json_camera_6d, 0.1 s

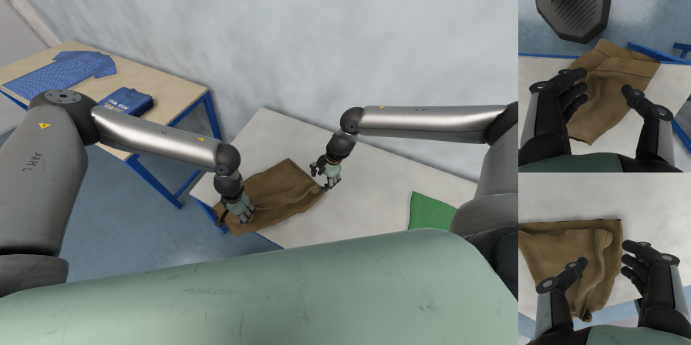R 264 29 741, 1 53 85, 66 64 -40, 50, tips 0 -35 145, 23 34 146, 0 33 147, -23 33 147. L -81 149 655, 0 53 85, -86 -43 27, 51, tips 0 35 145, 23 -34 146, 0 -34 146, -23 -34 147. Base. Head -8 58. Camera 1565, 0 -53 -85
{"right": {"position": [0.264, 0.029, 0.741], "rotation": [0.755, -0.562, 0.336, 0.655, 0.638, -0.405], "gripper": 0.050, "thumb": [0.000, -0.035, 0.145], "index": [0.023, 0.034, 0.146], "middle": [0.000, 0.033, 0.147], "ring": [-0.023, 0.033, 0.147]}, "left": {"position": [-0.081, 0.149, 0.655], "rotation": [-0.504, 0.732, -0.459, -0.864, -0.426, 0.269], "gripper": 0.051, "thumb": [0.000, 0.035, 0.145], "index": [0.023, -0.034, 0.146], "middle": [0.000, -0.034, 0.146], "ring": [-0.023, -0.034, 0.147]}, "base": [0.000, 0.000, 0.000], "head": [-0.141, 1.012]}

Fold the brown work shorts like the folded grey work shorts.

{"right": {"position": [0.266, 0.033, 0.755], "rotation": [0.755, -0.563, 0.336, 0.655, 0.639, -0.403], "gripper": 0.051, "thumb": [0.000, -0.036, 0.145], "index": [0.023, 0.034, 0.146], "middle": [0.000, 0.034, 0.147], "ring": [-0.023, 0.033, 0.147]}, "left": {"position": [-0.064, 0.153, 0.669], "rotation": [-0.458, 0.758, -0.464, -0.889, -0.385, 0.247], "gripper": 0.051, "thumb": [0.000, 0.036, 0.145], "index": [0.023, -0.034, 0.146], "middle": [0.000, -0.034, 0.146], "ring": [-0.023, -0.033, 0.147]}, "base": [0.000, 0.000, 0.000], "head": [-0.141, 1.012]}
